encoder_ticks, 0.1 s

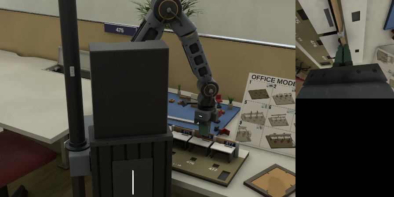R joints 92 23 134 0 23 38, 48 -320 92, 0 0 -100, 76 -65 0, 2. Torso joints 489. Base. Camera -1267 136 812, 91 -16 -39, -17 -99 0
3096,2313,3572,2047,2309,2485,2,489,0,0,2048

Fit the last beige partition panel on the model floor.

3098,2326,3568,2048,2301,2482,0,489,0,0,2048
